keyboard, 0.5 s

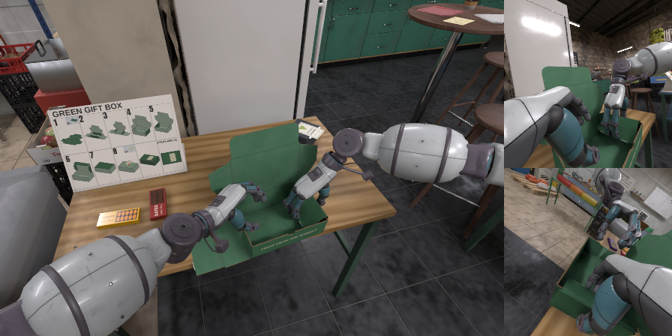R 167 674 528, 0 100 0, -94 0 -34, 56, tips 21 19 153, 29 96 154, 6 96 155. L 5 589 456, 59 76 27, -20 46 -87, 57, tips 21 -19 153, 30 -96 155, 6 -96 155. Base. Camera 1505, -1 68 73, 100 1 0

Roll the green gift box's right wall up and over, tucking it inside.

R> x3 thumb 0 1 0 middle 0 1 0 L> d1 f4 w9 k2 e13 j16 x1 thumb 0 4 0 index 0 -2 0
